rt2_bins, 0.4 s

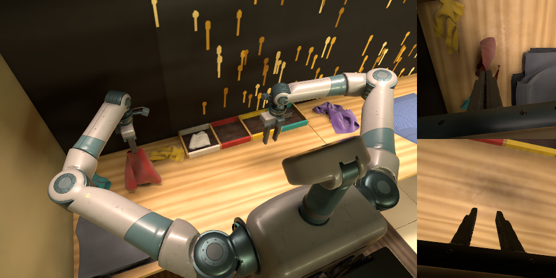R 536 -235 213, 0 0 -100, 0 -100 0, 40. L 669 357 262, 0 0 -100, -100 0 0, 2. Base. Camera -118 326 1097, 63 -25 -73, -37 -93 -1

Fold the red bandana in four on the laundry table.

0 128 128 128 128 128 128 175 116 92 183 128 128 128 255 128 128 128
